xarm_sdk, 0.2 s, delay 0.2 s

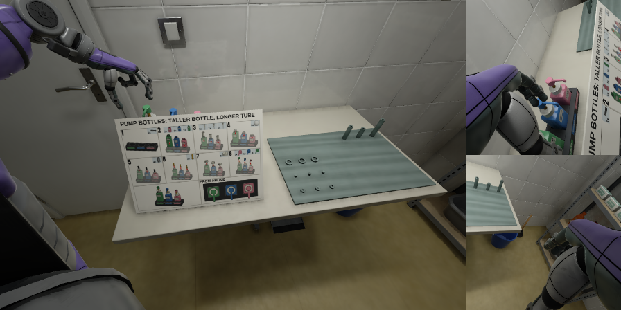R 439 -400 408, 0 0 -100, 100 0 0, 96, tips 15 -12 123, 21 106 124, 4 106 125, -13 107 122. L 346 565 296, -1 -4 -100, -99 16 0, 68, tips 15 -5 124, 24 -88 126, 6 -88 125, -10 -40 66. Base. Head 37 46. Camera 132 49 560, 56 42 -72, 60 -80 0
right.set_servo_cartesian([438.6, -399.6, 408.3, 180.0, 0.0, 90.0])
right.set_gripper_position(850)
right.move_thumb(15.0, -12.0, 123.1)
right.move_index(21.1, 105.7, 124.2)
right.move_middle(4.0, 106.2, 125.3)
right.move_ring(-12.5, 106.7, 121.6)
left.set_servo_cartesian([346.0, 565.2, 295.8, 179.8, -2.2, -99.2])
left.set_gripper_position(602)
left.move_thumb(14.8, -5.4, 124.3)
left.move_index(23.6, -88.4, 125.7)
left.move_middle(6.3, -88.4, 125.0)
left.move_ring(-10.3, -40.1, 66.1)
base.move(0.0, 0.0, 0.0)
head.move(37.1, 45.7)

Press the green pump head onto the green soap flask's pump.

finish()
